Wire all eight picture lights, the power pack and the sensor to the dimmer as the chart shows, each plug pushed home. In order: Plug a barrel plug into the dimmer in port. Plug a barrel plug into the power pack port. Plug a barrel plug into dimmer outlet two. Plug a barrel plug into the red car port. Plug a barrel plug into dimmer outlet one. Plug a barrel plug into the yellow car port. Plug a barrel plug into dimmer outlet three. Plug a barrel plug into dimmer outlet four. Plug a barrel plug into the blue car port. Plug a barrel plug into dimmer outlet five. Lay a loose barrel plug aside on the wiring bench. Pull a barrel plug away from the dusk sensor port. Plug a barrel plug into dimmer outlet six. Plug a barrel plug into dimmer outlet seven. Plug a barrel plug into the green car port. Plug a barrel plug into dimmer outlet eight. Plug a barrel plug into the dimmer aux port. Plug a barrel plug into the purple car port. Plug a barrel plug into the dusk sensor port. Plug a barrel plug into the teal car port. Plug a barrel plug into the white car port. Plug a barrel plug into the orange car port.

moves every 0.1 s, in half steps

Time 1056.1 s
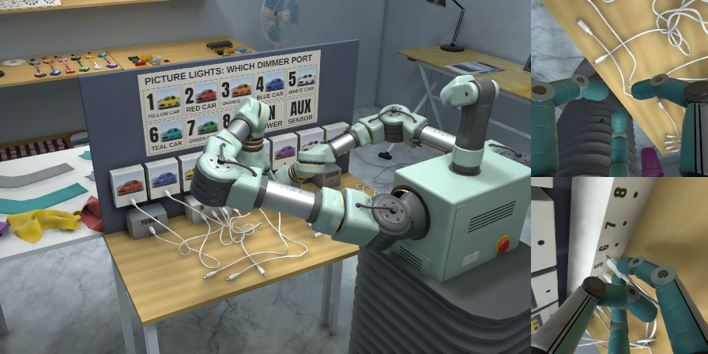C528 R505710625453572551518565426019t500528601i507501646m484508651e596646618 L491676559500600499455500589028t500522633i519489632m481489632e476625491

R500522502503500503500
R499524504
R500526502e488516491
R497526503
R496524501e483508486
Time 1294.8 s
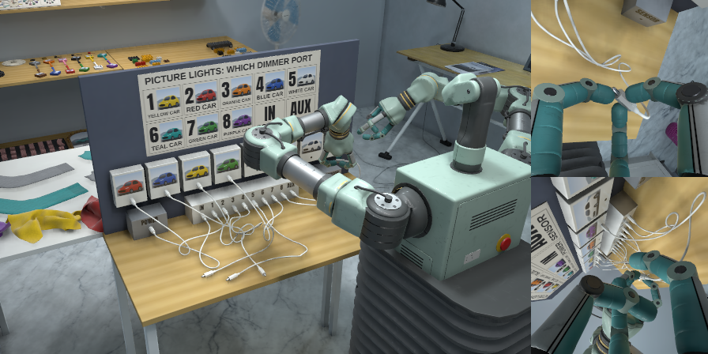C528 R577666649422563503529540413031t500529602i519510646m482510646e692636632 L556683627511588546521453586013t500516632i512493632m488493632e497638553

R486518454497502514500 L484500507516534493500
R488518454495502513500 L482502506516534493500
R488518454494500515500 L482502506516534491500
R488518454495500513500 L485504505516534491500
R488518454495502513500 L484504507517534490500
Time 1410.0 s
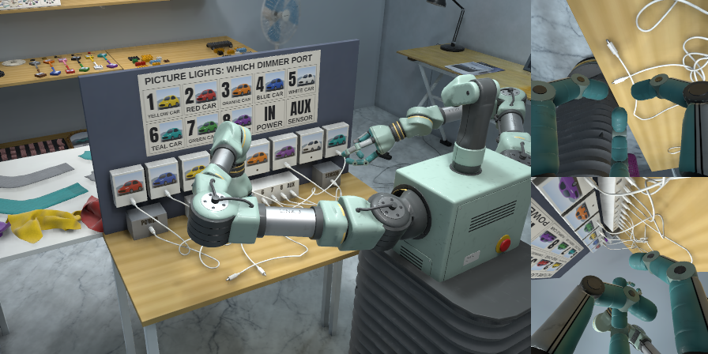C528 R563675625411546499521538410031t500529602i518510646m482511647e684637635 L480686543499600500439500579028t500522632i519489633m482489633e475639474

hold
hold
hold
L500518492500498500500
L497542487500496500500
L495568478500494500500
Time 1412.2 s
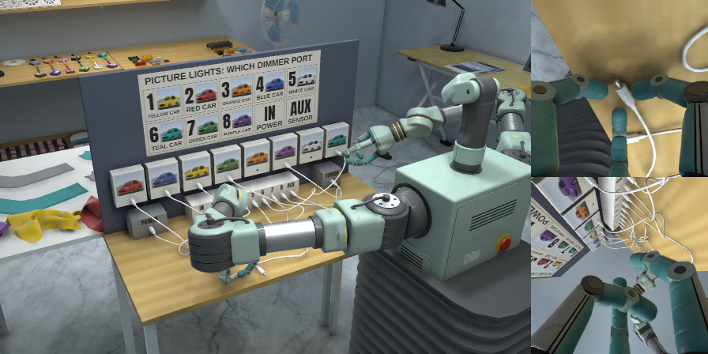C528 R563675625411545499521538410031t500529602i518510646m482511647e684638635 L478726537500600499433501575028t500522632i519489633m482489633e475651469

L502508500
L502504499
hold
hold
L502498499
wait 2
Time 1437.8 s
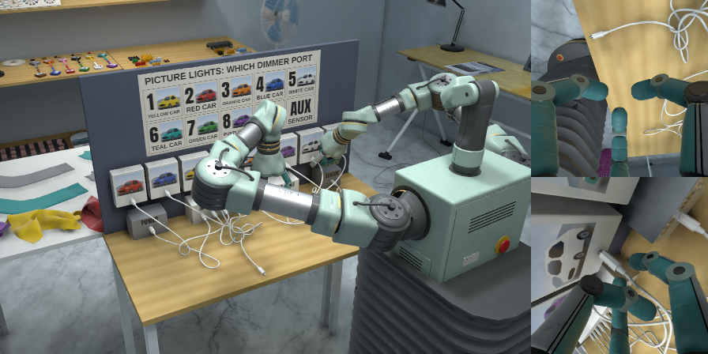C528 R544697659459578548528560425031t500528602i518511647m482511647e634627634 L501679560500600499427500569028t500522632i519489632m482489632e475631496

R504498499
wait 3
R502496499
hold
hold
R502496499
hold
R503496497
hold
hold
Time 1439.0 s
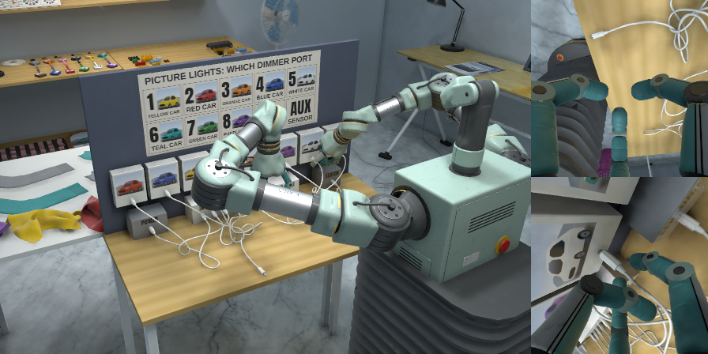C528 R544696659459578548528560425031t500528602i518511647m482511647e634626634 L501679560500600499427500569028t500522632i519489632m482489632e475631496

hold
Ri492495500m508495500
Ri491494501m509494501
Ri490494500m510494500
Rm507496499
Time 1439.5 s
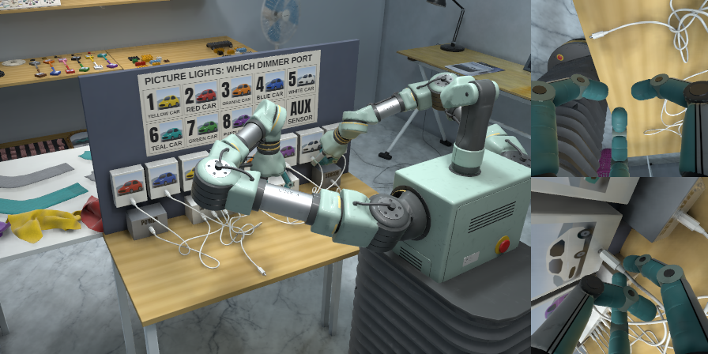C528 R544696659459578548528560425019t500528602i510506648m489506648e634626634 L501679560500600499427500569028t500522632i519489632m482489632e475631496

hold
Ri495497498m506497497
Ri493496496m509496496
Ri491496495m511495494
Rt500500498i489496494m513495493
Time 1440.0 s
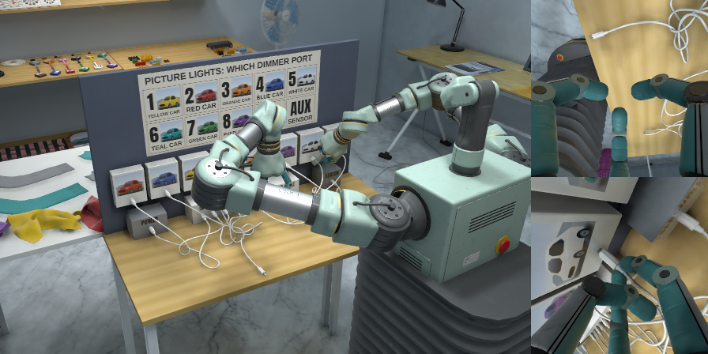C528 R544697658459578548528560425016t500528602i509504647m491504647e634626634 L501679560500600499427500569028t500522632i519489632m482489632e475631496

Ri487497493m514495492
Rt500500499i486497493m515496492
hold
hold
R501498502
hold
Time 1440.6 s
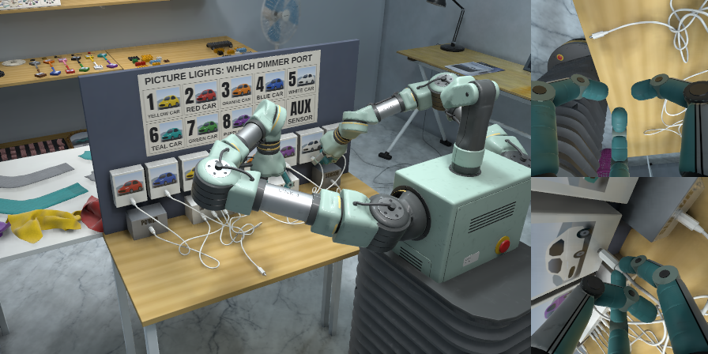C528 R544696659459578548528560425015t500528601i509503647m491503647e634626634 L502679560500600499427500569028t500522632i519489632m482489632e475631496

R499498504
R499496506
R498496508
R498496510t500500499i497501499m503500499
R496498509i496500499m504500499
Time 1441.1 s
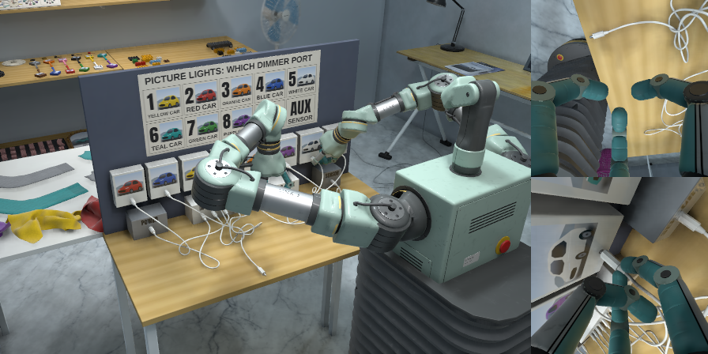C528 R543696659459578548528560425018t500528601i509506648m491506647e634627634 L502679559500600499427500569028t500522632i519489632m482489632e475631496

Ri493499498m505498498
Rt500500501i491496497m507495497
Ri489494495m509492495
Rt500500502i487491493m510490494
hold
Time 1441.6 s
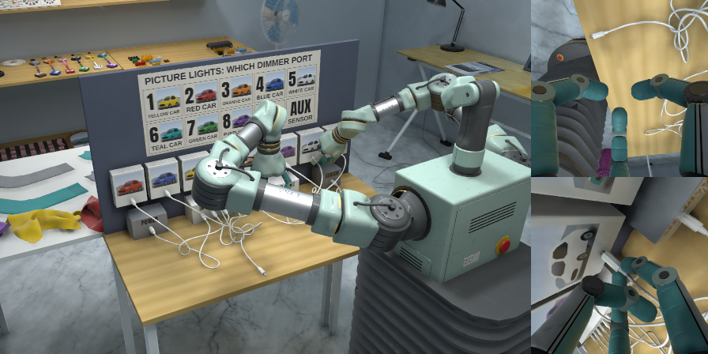C528 R543696659459578548528560425016t500528602i508505648m490505648e634627634 L502679559500600499427500569028t500522632i519489632m482489632e475631496

hold
Ri499500498m504500498
Rt500500499i499500498m507501497
R501496506t500500498i498500497m509501496
Ri495497496m511498494
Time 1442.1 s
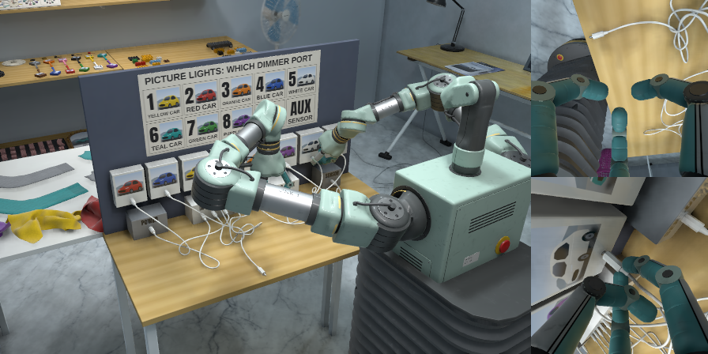C528 R543696660459578548528560425018t500528601i510507647m492507647e634627634 L501679560500600499427500569028t500522632i519489632m482489632e475631496

R501496504i492495496m511495494
R503496507t500500501i488493495m511492494
hold
R500496508
R500496510
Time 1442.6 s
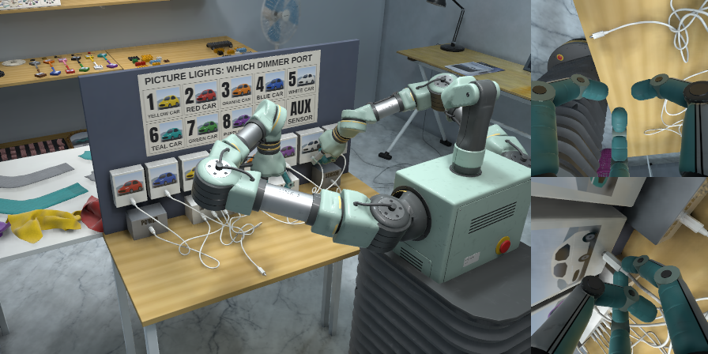C528 R543696660459578547528560425017t500528601i510506648m492506647e634627634 L502679559500600499427500569028t500522632i519489632m482489632e475631496

hold
Rt500500501i495497498m501496499
Rt500500499i492495496m502493498
Ri490493495m503491498
Ri488491494m505489496
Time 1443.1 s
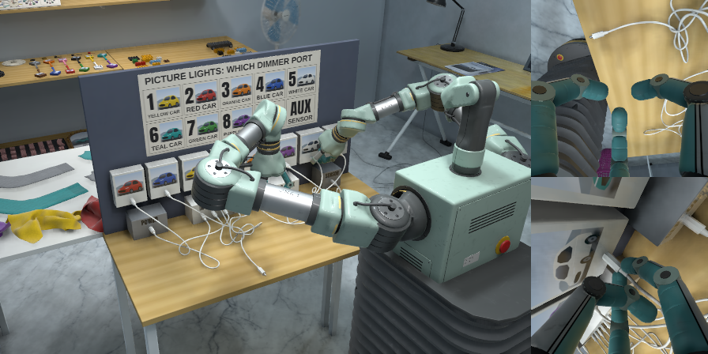C528 R543696661459578547528560425017t500528601i508505647m490505648e634627634 L501679560500600499427500569028t500522632i519489632m482489632e475631496

Ri487490493m508488495
Ri487490492m512489492
hold
hold
R501496504
R501496502t500500502i500503500m505503499
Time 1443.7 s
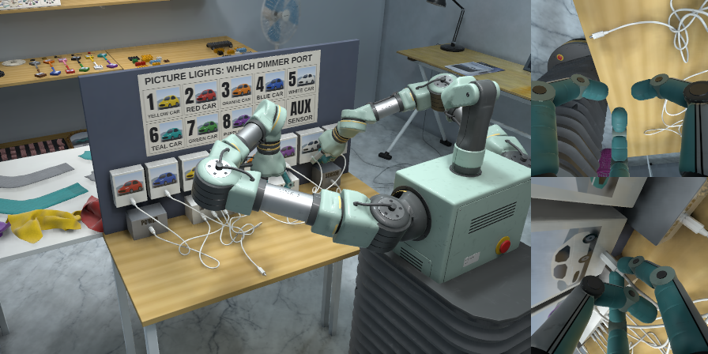C528 R543696660460578547528560425015t500528601i507502647m490502647e634627634 L502679559500600499427500569028t500522632i519489632m482489632e475631496

R504498499i500505499m508505498
R505498495t500500499i499507499m511506497
R508500492i497506497m513504494
Rt500500499i494504497m514502494
Ri490501496m514499492
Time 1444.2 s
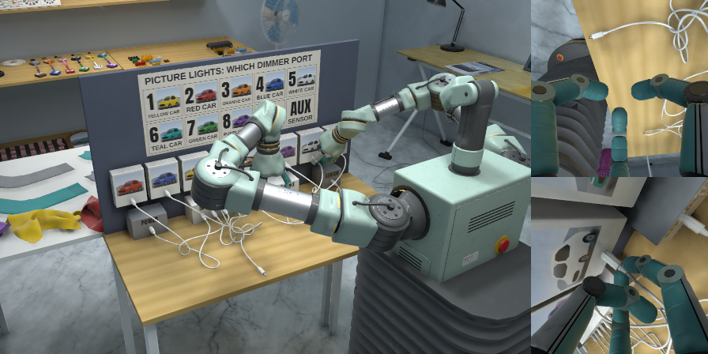C528 R543696660459578548528561425018t500528600i511507647m493507647e634627634 L501679560500600499427500569028t500522632i519489632m482489632e475631496

hold
hold
Rt500500502i495496500m500497500
Ri497497500m497500500
Rt500500501i509505500m491505499
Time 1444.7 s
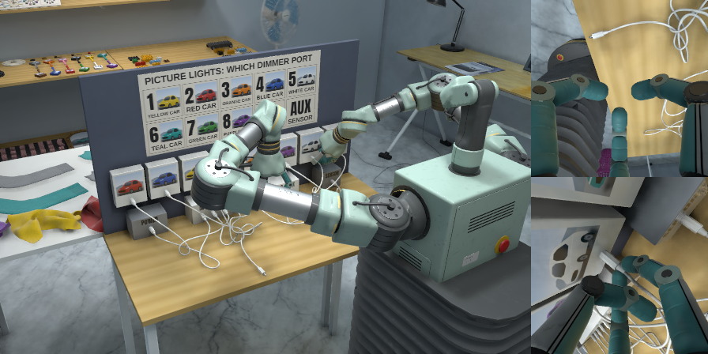C528 R543696660459578548528561425017t500528602i510505648m491505647e634627634 L501679560500600499427500569028t500522632i519489632m482489632e475631496

Ri508507499m493508499
Rt500500499i507508499m493509499
Rt500500498i505504499m494504500
Ri502501500m497500501
R502498499i501499500
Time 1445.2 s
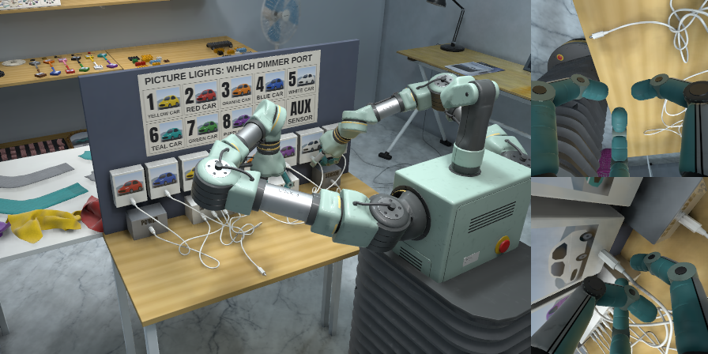C528 R544696660459578548528560425032t500528601i518512646m482512646e634627634 L501679560500600499427500569028t500522632i519489632m482489632e475631496

R502498499t500500501m500498501
hold
Rt500500502
Rt500500501
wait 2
R507488496
R513476489
R519458480
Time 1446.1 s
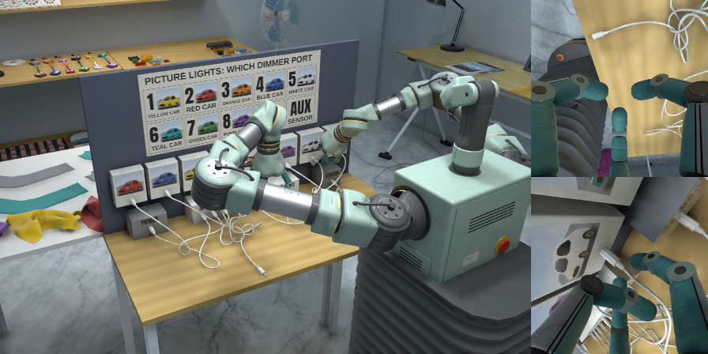C528 R544694659459578548528561425031t500528602i518511646m482511647e635626634 L501679560500600499427500569028t500522632i519489632m482489632e475631496

R522448468500498502500
R512448441496496509500e522468493
R496456413490492518500
R476468398486490525500
R462480397483486531500
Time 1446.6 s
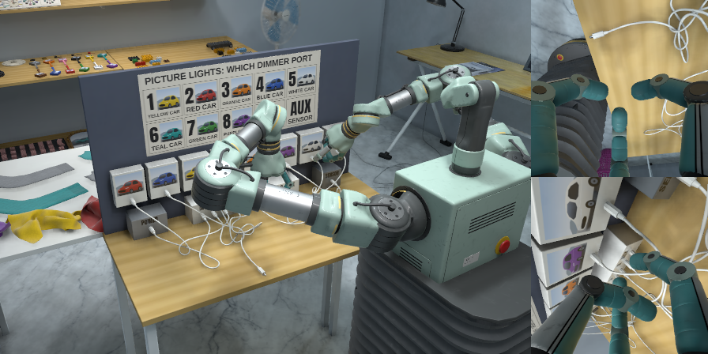C528 R543685642448575541524559423031t500528602i518511646m482511647e640620633 L502679560500600499427500569028t500522632i519489632m482489632e475631496

R455486401482486533500
R456490408480486534500e495544513
R459486410480486534500
R465484414478486532500
R468482417478486532500
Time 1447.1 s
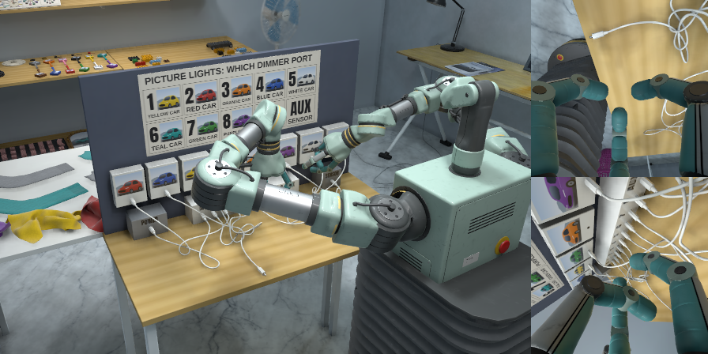C528 R533682621427564523519552417031t500528602i518511646m482511647e639629635 L501679560500600499427500569028t500522632i519489632m482489632e475631496

R471484421476486531500
R474486424476486531500e497568514
R477488431477486530500
R481488442480488526500
R485492458482490523500
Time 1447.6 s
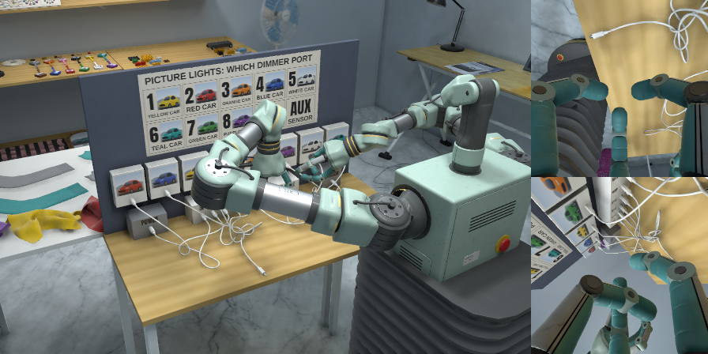C528 R526679605413549505517540410031t500528602i518511646m482511647e638643638 L502679560500600499427500569028t500522632i519489632m482489632e475631496

R493494476489494514500
hold
R503496497
hold
hold
L503496497500490500500
